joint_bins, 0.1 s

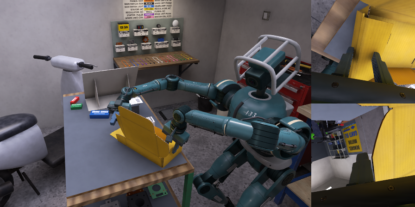R joints 97 41 -99 56 -15 43 -74, 702 -195 1005, 54 80 -26, -83 56 0, 0. L joints 121 16 -111 89 -61 66 -86, 480 -9 932, 11 -21 -97, 46 -85 24, 36. Torso joints 255. Base. Camera 822 690 1596, -31 -82 -49, -94 35 1

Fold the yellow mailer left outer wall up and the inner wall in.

129 133 127 137 127 124 130 0 128 128 128 128 128 128 128 83 128 128 128 128
